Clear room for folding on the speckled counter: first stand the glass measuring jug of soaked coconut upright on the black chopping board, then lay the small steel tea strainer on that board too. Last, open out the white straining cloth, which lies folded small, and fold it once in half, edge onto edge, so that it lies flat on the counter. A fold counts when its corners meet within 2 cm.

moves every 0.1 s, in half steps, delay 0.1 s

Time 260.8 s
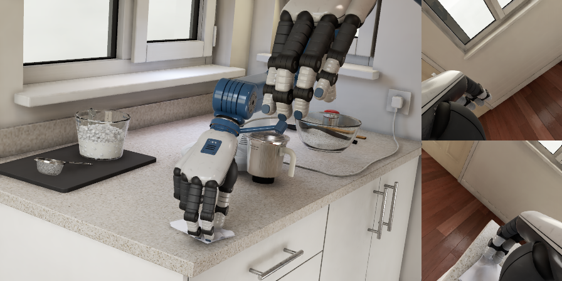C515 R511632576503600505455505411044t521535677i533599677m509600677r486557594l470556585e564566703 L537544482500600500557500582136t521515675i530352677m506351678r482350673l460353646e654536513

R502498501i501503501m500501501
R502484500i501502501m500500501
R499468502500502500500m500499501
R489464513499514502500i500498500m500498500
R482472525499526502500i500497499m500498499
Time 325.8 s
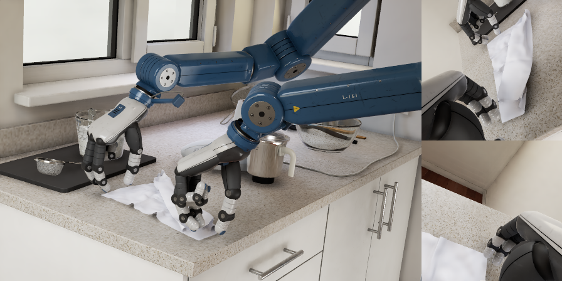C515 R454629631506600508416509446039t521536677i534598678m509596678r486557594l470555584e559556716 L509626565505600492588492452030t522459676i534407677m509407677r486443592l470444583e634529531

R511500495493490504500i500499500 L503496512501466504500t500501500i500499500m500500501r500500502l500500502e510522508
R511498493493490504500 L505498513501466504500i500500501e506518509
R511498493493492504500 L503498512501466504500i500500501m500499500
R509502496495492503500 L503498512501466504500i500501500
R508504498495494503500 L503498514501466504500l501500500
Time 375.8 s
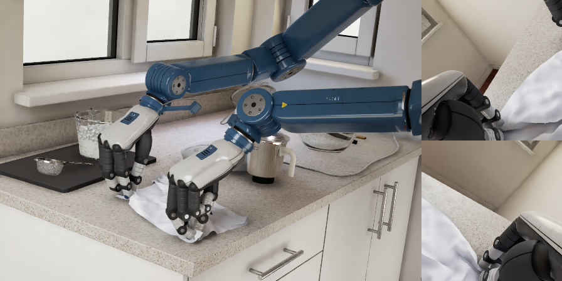C515 R461632626501600501427502431000t521555678i534571678m509572679r486557594l470556584e556558727 L501632572501600500593499538000t521445678i535427679m509427679r486443593l470445584e631546540

Rt501516495m499493496r500500496l501501496 Lt501491497i498506498m500505497r500500498l501500498
Ri499496499r500500496 Lt501486495i497508497m499508496r500500496l501499496
Rr500500496l501501496 Li498506498r500500496
Rr500501496 Lr500500496l501499496
Rr500501496l500501497 Lr500500496l501499497
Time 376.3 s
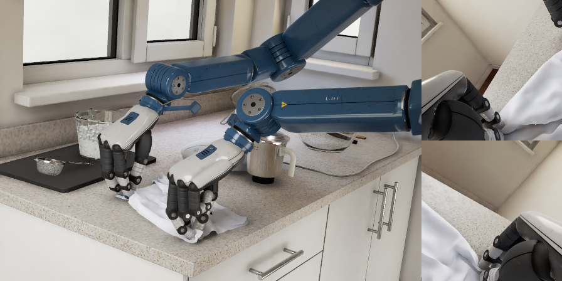C515 R461632626501600501427502432000t521555678i534571678m509572679r486557587l470557579e556558727 L501632572501600501593499538000t521446678i534430678m509427679r486443589l470444581e631546541

Rr500501496l500501497 Lr500499496l501499497
Rr500501496l500501497 Lr500499496l500499497
Rr500501496l500501497 Lr500499496l500500497
Rl500501497 Lr499499496l500499497
Rr499502498 Lr499499497l500499497
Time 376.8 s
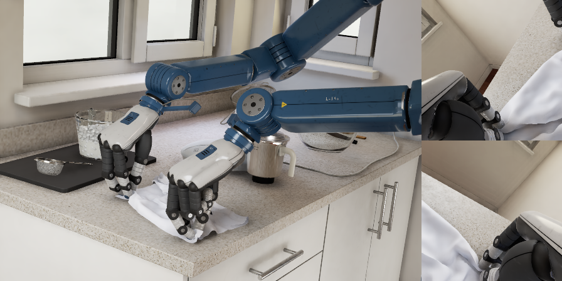C515 R461632626501600501427502432000t521555678i534571678m509572679r486559581l469559574e556558727 L501632572501600501593499538000t521445678i534429678m509427679r486442583l470442575e631546541

Lr499498498
Rr499502499 Lr500498498l500499499
Ll500499499
Lr500498499
hold
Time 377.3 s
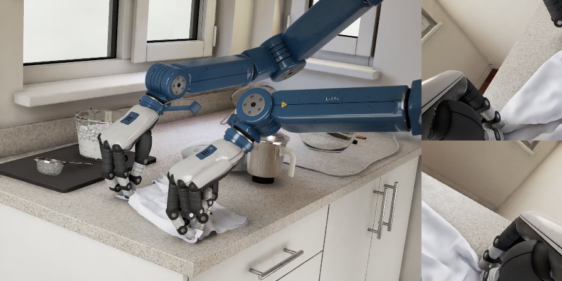C515 R461632626501600501427502431000t521555678i534571678m509572679r485561580l469559572e556558727 L501632572501600501593499538000t521445678i534429678m509427679r486440580l469440572e631546541

hold
hold
hold
hold
hold
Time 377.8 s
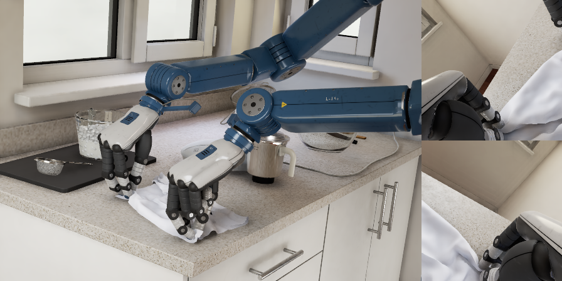C515 R461632626501600501427502431000t521555678i534571678m509572679r485561580l469559572e556558727 L501632572501600501593499538000t521445678i534429678m509427679r486439579l469440572e631546541

hold
hold
hold
hold
hold
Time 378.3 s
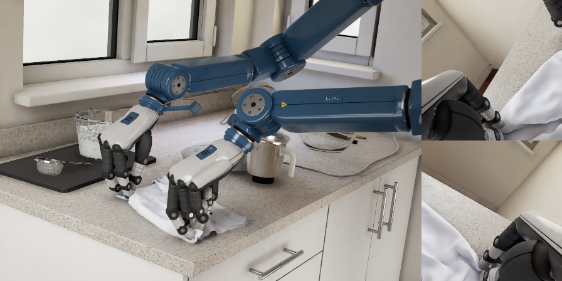C515 R461632626501600501427502431000t521555678i534571678m509572679r485561580l469559572e556558727 L501632572501600501593499538000t521445678i534429678m509427679r486439579l469440572e631546541

hold
hold
hold
hold
hold
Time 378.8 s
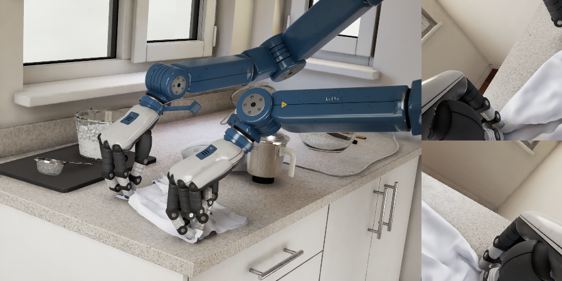C515 R461632626501600501427502431000t521555678i534571678m509572679r485561580l469559572e556558727 L501632572501600501593499538000t521445678i534429678m509427679r486439579l469440572e631546541

hold
hold
hold
hold
hold
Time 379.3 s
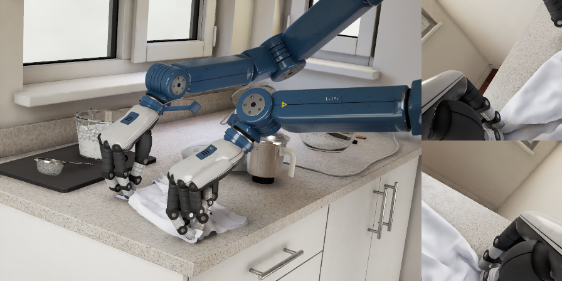C515 R461632626501600501427502431000t521555678i534571678m509572679r485561580l469559572e556558727 L501632572501600501593499538000t521445678i534429678m509427679r486439579l469440572e631546541

hold
hold
hold
hold
hold
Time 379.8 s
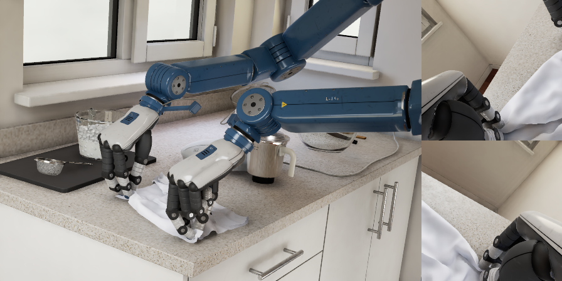C515 R461632626501600501427502431000t521555678i534571678m509572679r485561580l469559572e556558727 L501632572501600501593499538000t521445678i534429678m509427679r486439579l469440572e631546541

hold
hold
hold
hold
hold
